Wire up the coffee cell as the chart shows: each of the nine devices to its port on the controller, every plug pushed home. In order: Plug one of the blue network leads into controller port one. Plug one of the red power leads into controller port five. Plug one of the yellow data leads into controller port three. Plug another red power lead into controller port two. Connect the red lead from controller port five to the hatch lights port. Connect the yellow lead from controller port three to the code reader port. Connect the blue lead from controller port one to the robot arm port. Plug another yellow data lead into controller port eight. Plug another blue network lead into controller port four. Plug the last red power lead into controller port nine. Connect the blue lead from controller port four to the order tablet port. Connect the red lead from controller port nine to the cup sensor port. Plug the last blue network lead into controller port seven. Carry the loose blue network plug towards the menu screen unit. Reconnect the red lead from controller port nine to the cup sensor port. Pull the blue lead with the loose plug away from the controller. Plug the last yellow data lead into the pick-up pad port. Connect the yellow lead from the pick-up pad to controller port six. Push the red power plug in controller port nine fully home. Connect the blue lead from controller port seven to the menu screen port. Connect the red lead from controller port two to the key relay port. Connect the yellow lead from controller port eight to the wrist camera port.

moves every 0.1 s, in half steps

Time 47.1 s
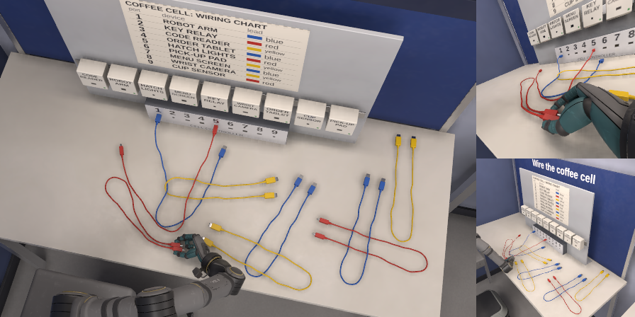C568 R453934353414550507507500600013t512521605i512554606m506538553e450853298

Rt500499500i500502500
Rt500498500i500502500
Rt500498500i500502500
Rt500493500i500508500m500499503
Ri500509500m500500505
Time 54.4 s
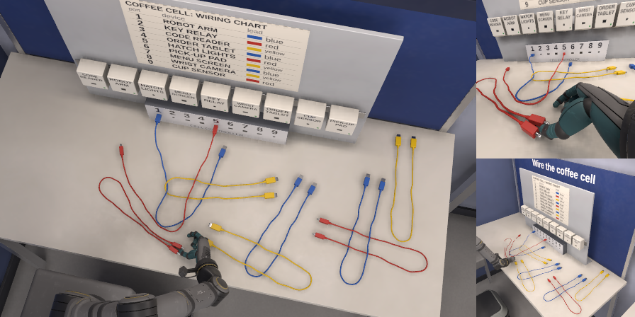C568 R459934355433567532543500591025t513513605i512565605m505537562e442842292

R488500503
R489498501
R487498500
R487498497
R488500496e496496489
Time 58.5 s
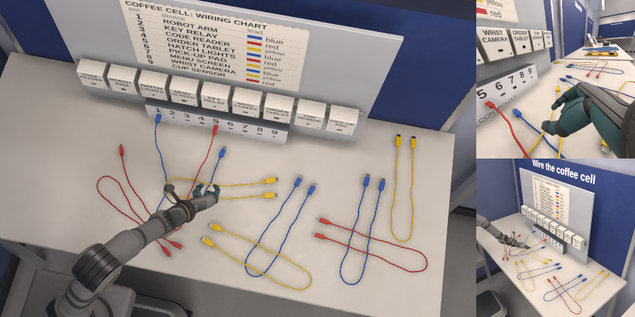C568 R476916393506564576600500493015t513520604i513559606m505536563e420828316

B500499500
B504492500
B510479500
B516464500
B519454500
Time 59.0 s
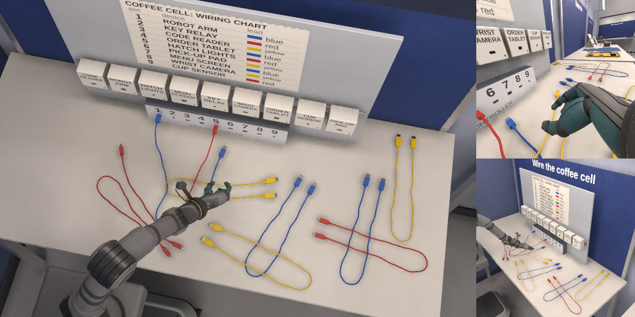C568 R487916396506564576600500493015t513520604i513559606m505536563e429828318

B521451499
B520454499
B516463500
B510476500
hold
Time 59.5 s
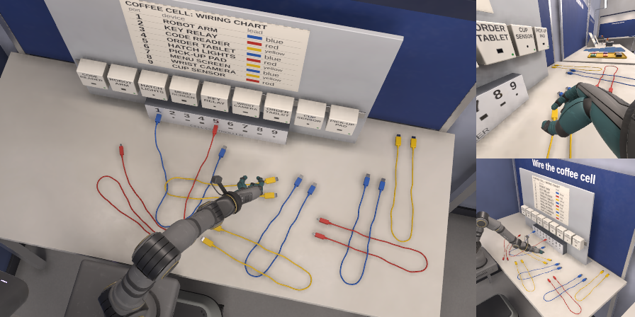C568 R509917400506564576600500493015t513520604i513559606m505536563e451828322

hold
hold
hold
hold
R502500501
hold
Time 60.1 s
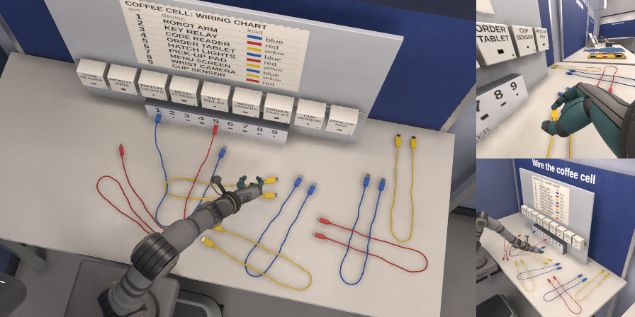C568 R508916400506564576600500493015t513520604i513559606m505536563e452828323

hold
R499500502500514500500
R496500502500530500500
R493502502500546500500
R492502504500558500500
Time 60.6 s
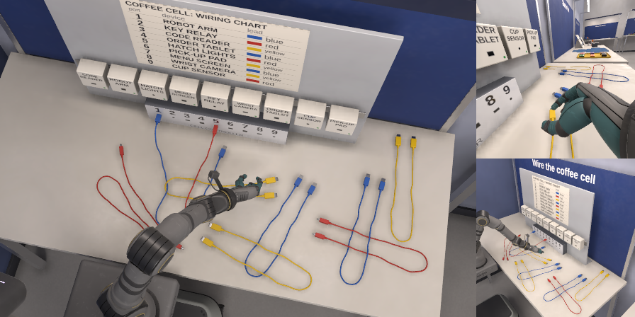C568 R508916400519564575597500475015t513520604i513559606m505536563e449828326

R492504504500564500500
R492504504500566500500
R490506503499568502500
R491504505499568502500
R491504505499568502500
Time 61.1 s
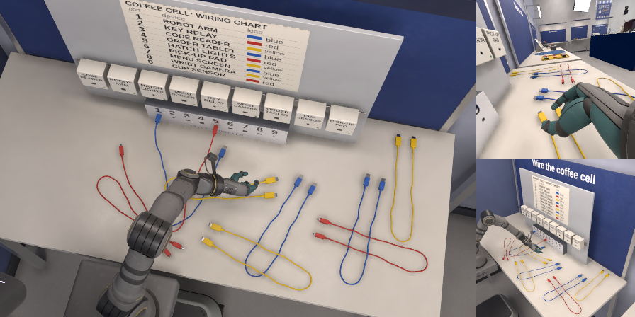C568 R507917400551564557574500433015t513520604i513559606m505536563e447832336

R492504507499568502500
R492506507499566502500
R494510508498566499500
R501522508498560499500
R507536508500550500500
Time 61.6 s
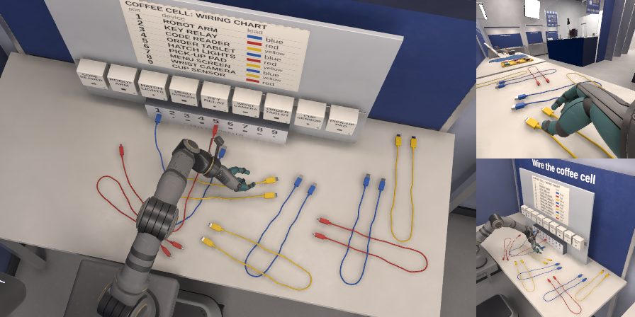C568 R507919401572564527535500406015t513520604i513559606m505536563e450844349

R511542506500534500500
R512538504
R508524503
R504512501
hold
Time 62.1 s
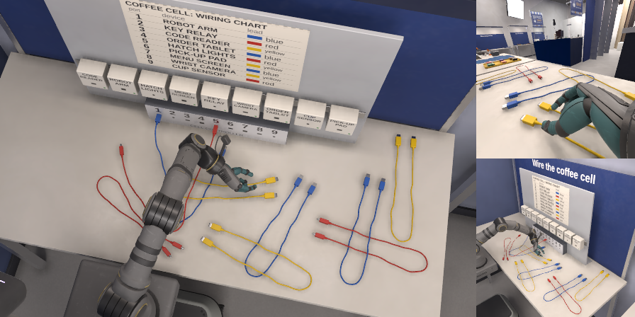C568 R509926401574564519524500403015t513520604i513559606m505536563e452853355

hold
hold
R521502506
R540506510500502500500
R556514515500504500500
R561524516
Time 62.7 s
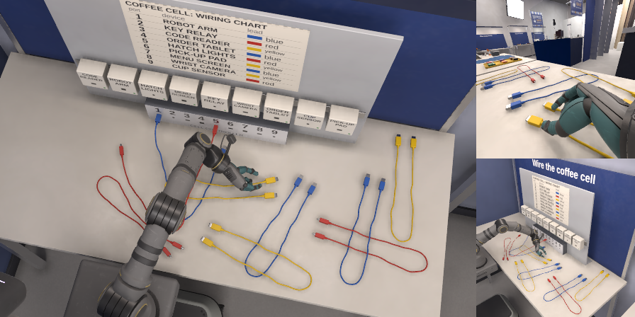C568 R514927403574564518524500403015t513520604i513559606m505536563e454857356

R550532513
R537534508
R519530505
R509522502
R503514500
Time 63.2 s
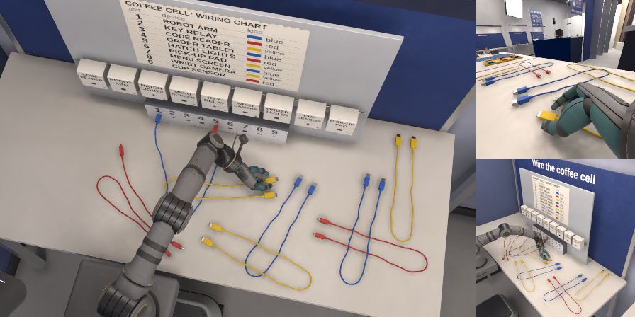C568 R521933405575564517523500403015t513520604i513559606m505536563e456865358

hold
hold
hold
hold
Rt500505500i500495500
hold
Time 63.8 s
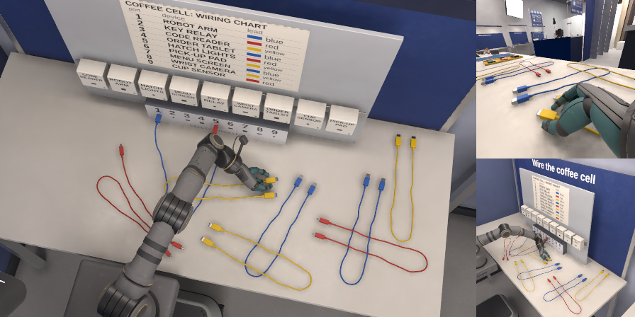C568 R521934405575564518523500403012t513522604i513556606m505536563e456866358

Ri500494500
Rt500504500i500494500
Ri500494500
Rt500499500i500498499
Rt500506498i501493497m500500499
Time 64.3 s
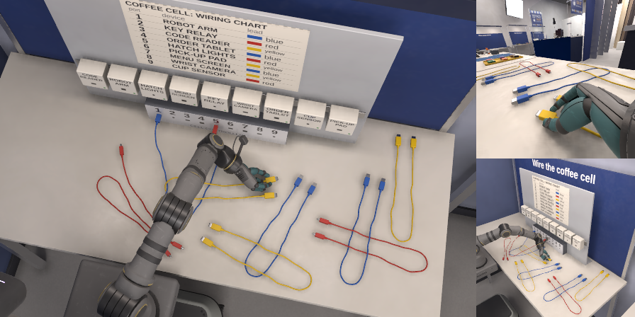C568 R521934404575564518523500403007t513524605i513551606m505537563e456866358

Rt501512496i502488495m500500497
Rt502517495i503486495
R500498500500502500500m500500497
Ri502486495m500500497
Rt501514495
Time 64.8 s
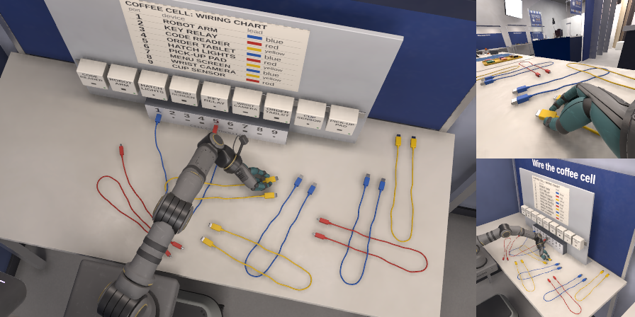C568 R521934405575564517522500403005t513526604i514551605m505537558e456866359

Rm500500497
hold
hold
R488472499500498500500m500500498
R473444499500494500500
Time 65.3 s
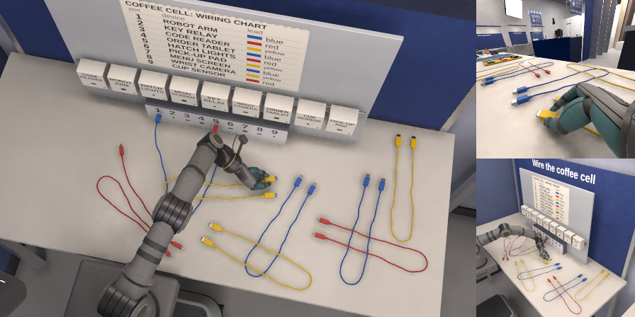C568 R520932405575564518523500403005t513526604i513551605m505537555e456865358

R447426507500482500500
R425424516500470500500t502514496m500501498
R413438524500460500500
R410452529500456500500
R410464532499454502500e469440468
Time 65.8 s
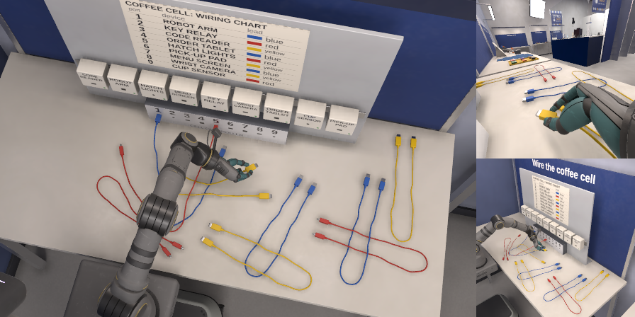C568 R504918409568564536546500411005t513526604i513550605m505538553e449847352

R410470532499454502500
R413474531499454502500
R412480533500454500500
R413488534500454500500
R413498534500454500500
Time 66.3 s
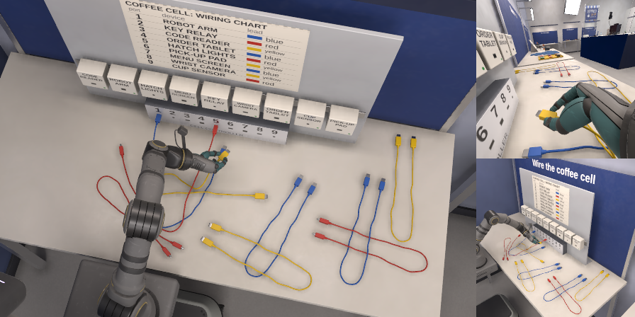C568 R484914417552564556573500432005t513526604i513550605m505538553e443838347

R413506534500454500500
R413514534500452500500
R413518534500452503500
R414520537500452503500
R421522547499454502500
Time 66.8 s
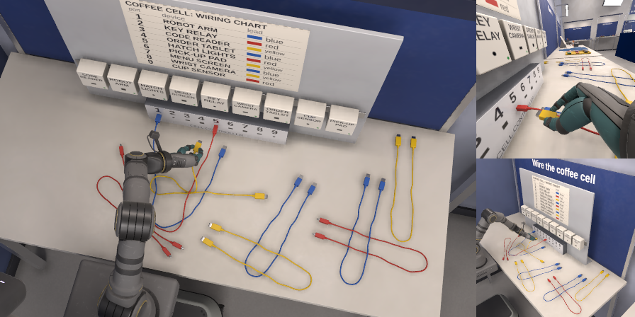C568 R465917425529564571592500461005t513526604i513550605m505538553e438835345

R428526561500458500500
R454528570500468500500
R475526572500480500500
R496520560
R504512544
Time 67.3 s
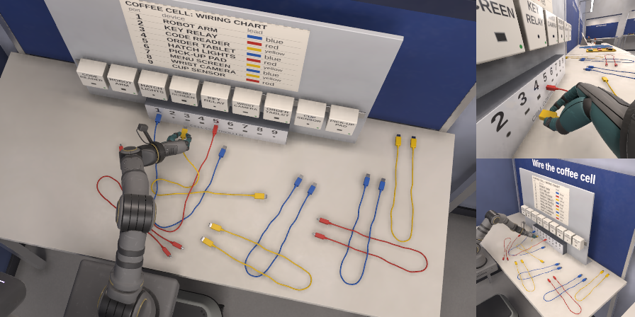C568 R456923439516565574598500479005t513526604i513550605m505538553e437841351

R506506525502498501500
hold
R504500505
hold
hold
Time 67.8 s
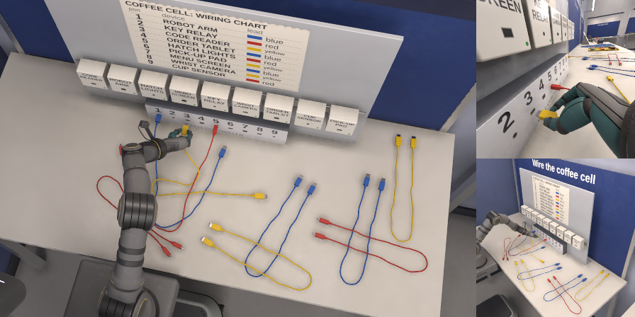C568 R457923441515564575598501479005t513526604i513550605m505538553e438843353

hold
hold
hold
R501498498
R502498497
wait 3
R502498504498504499500
R502498507496508499500
